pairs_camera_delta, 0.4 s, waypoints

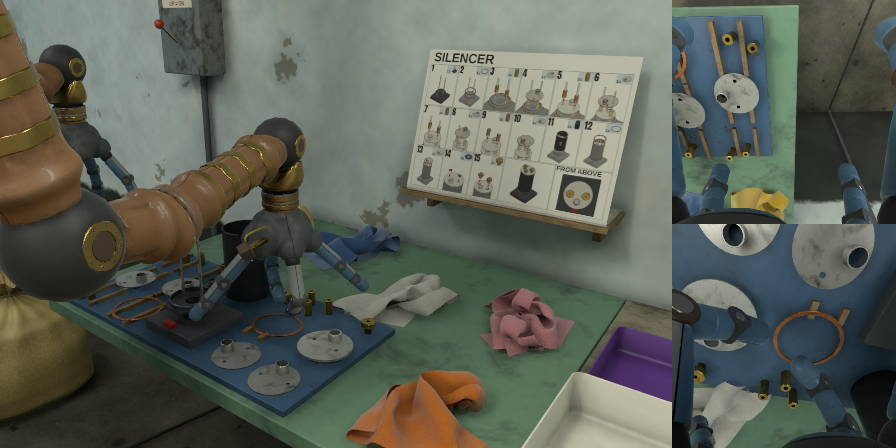R -88 143 995, 0 94 33, -36 -31 88, 34, tips 0 -31 163, 146 0 157, 0 23 163, -146 0 157. L -515 -31 1197, 0 94 33, -99 4 -10, 195, tips 0 110 179, 110 0 179, 0 -110 179, -110 0 179. Base. Camera 540, 0 -94 -33

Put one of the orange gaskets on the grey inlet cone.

R: position x=+0 y=+6 z=+2 rotation rx=+0.2 ry=-0.1 rz=+0.0 grip=-11 thumb thumb_x=+0 thumb_y=+7 thumb_z=-1 index index_x=+0 index_y=+0 index_z=+0 middle middle_x=+0 middle_y=-4 middle_z=-1 ring ring_x=+0 ring_y=+0 ring_z=+0 | L: position x=+1 y=+0 z=+0 rotation rx=+0.0 ry=-0.3 rz=-0.1 | base forward=+0 left=+0 turn_left=+0.0
